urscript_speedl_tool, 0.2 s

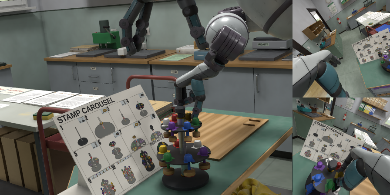R 98 381 1227, -11 98 -14, -78 0 63, 8, tips 22 38 153, 24 77 155, 9 56 79. L 32 101 817, 0 100 0, 93 0 -37, 119, tips 21 14 152, 30 -130 154, 6 -130 154. Base. Camera 590, -2 25 97, 100 10 0

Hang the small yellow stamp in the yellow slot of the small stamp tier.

speedl(in_tool([0.003, 0.000, 0.005, 0.00, 0.00, 0.00]), a=5) # right
rq_move(236) # right
set_thumb([0.002, -0.005, 0.001]) # right
set_index([0.000, 0.000, 0.000]) # right
set_middle([0.000, 0.000, 0.000]) # right
speedl(in_tool([0.000, 0.000, 0.000, 0.00, 0.00, 0.00]), a=5) # left
rq_move(0) # left
set_thumb([0.000, 0.000, 0.000]) # left
set_index([0.000, 0.000, 0.000]) # left
set_middle([0.000, 0.000, 0.000]) # left
set_base([0.000, 0.000, 0.00])
